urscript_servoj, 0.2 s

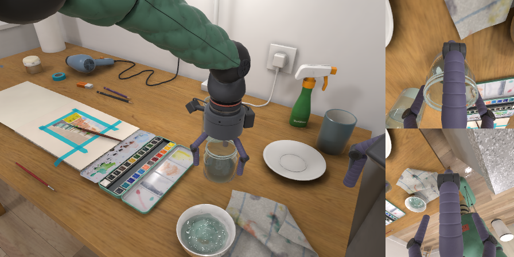R joints -8 24 14 88 -23 59 21, 551 -156 218, 0 0 -100, 0 -100 0, 102. L joints -2 61 4 64 -25 55 -56, 677 142 40, 0 0 -100, -96 -28 0, 102. Torso joints 155. Camera 246 -65 474, 68 45 -58, 55 -83 0
servoj([-0.1377, 0.4169, 0.2426, 1.5442, -0.4096, 1.0251, 0.3676]) # right
rq_move(0) # right
servoj([-0.0376, 1.0660, 0.0647, 1.1126, -0.4380, 0.9571, -0.9858]) # left
rq_move(0) # left
set_torso([0.155])

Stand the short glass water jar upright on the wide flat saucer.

servoj([-0.0410, 1.0265, 0.0922, 1.1644, -0.4914, 0.8782, -0.9272]) # left
